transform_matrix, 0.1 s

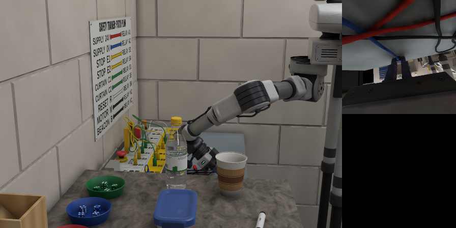R 511 146 16, -74 4 -67, -6 -100 0, 12. Base. Camera 363 1634 641, 23 -94 -25, -97 -24 0
matrix: 0.668 -0.056 -0.742 0.511 -0.035 -0.998 0.044 0.146 -0.744 -0.003 -0.668 0.016; gripper: 0.012
base: 0.000 0.000 0.000

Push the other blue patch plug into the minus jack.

matrix: 0.668 -0.056 -0.742 0.511 -0.036 -0.998 0.044 0.146 -0.744 -0.003 -0.669 0.018; gripper: 0.000
